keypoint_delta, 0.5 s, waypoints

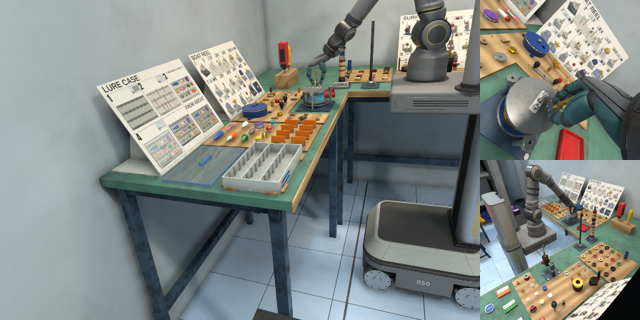R 279 323 1402, -3 100 1, -92 -3 40, 16, tips 11 22 104, 20 51 106, 5 49 106. Base. Camera 1223, -5 42 91, 99 11 0

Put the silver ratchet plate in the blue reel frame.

R500510499487499509512499498t500500500i500500500m500500500 B500500500
